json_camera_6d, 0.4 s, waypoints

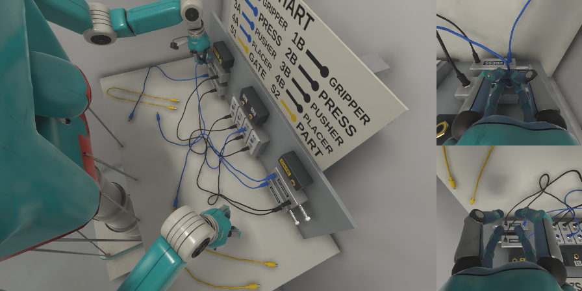R 15 209 576, 32 27 91, 31 -93 17, 30, tips 0 -22 123, 22 0 123, 0 22 123, -22 0 123. L -62 -334 867, 9 40 91, -92 -31 23, 6, tips 0 6 121, 8 0 122, 0 -13 124, -13 0 124. Base. Camera 764, 9 -47 -88
{"right": {"position": [0.015, 0.209, 0.576], "rotation": [-0.894, -0.229, 0.385, 0.313, -0.934, 0.172], "gripper": 0.030, "thumb": [0.000, -0.022, 0.123], "index": [0.022, 0.000, 0.123], "middle": [0.000, 0.022, 0.123], "ring": [-0.022, 0.000, 0.123]}, "left": {"position": [-0.062, -0.334, 0.867], "rotation": [-0.374, 0.861, -0.345, -0.923, -0.308, 0.231], "gripper": 0.006, "thumb": [0.000, 0.006, 0.121], "index": [0.008, 0.000, 0.122], "middle": [0.000, -0.013, 0.124], "ring": [-0.013, 0.000, 0.124]}, "base": [0.000, 0.000, 0.000]}

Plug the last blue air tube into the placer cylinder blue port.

{"right": {"position": [0.016, 0.209, 0.577], "rotation": [-0.894, -0.229, 0.385, 0.314, -0.934, 0.172], "gripper": 0.030, "thumb": [0.000, -0.022, 0.122], "index": [0.022, 0.000, 0.123], "middle": [0.000, 0.022, 0.124], "ring": [-0.022, 0.000, 0.123]}, "left": {"position": [-0.053, -0.340, 0.865], "rotation": [-0.373, 0.866, -0.333, -0.922, -0.304, 0.242], "gripper": 0.000, "thumb": [0.000, -0.006, 0.113], "index": [-0.012, 0.000, 0.108], "middle": [0.000, 0.012, 0.107], "ring": [0.012, 0.000, 0.107]}, "base": [0.000, 0.000, 0.000]}
